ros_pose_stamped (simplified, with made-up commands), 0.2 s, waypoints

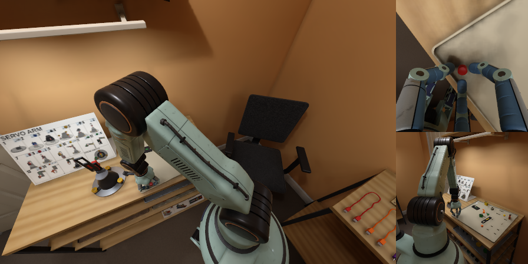R 402 122 827, 0 0 -100, 17 -99 0, 28, tips 0 -22 147, 19 11 147, -19 11 147. Base. Head -48 48. Camera 23 151 1553, 45 -50 -74, -74 -67 0
pose: {position: {x: 0.4016, y: 0.1215, z: 0.8265}, orientation: {x: 0.996, y: 0.085, z: 0.000, w: 0.001}}
gripper: {position: 0.0283}
thumb: {thumb_x: 0.0000, thumb_y: -0.0224, thumb_z: 0.1468}
index: {index_x: 0.0188, index_y: 0.0108, index_z: 0.1466}
middle: {middle_x: -0.0193, middle_y: 0.0112, middle_z: 0.1467}
base: {forward: 0.0000, left: 0.0000, turn_left: 0.000}
head: {pan: -0.839, tilt: 0.839}

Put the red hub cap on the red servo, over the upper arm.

pose: {position: {x: 0.4017, y: 0.1215, z: 0.8219}, orientation: {x: 0.996, y: 0.085, z: 0.002, w: 0.001}}
thumb: {thumb_x: 0.0000, thumb_y: -0.0225, thumb_z: 0.1468}
index: {index_x: 0.0191, index_y: 0.0109, index_z: 0.1467}
middle: {middle_x: -0.0195, middle_y: 0.0114, middle_z: 0.1468}
base: {forward: -0.0003, left: -0.0005, turn_left: 0.000}
head: {pan: -0.836, tilt: 0.838}
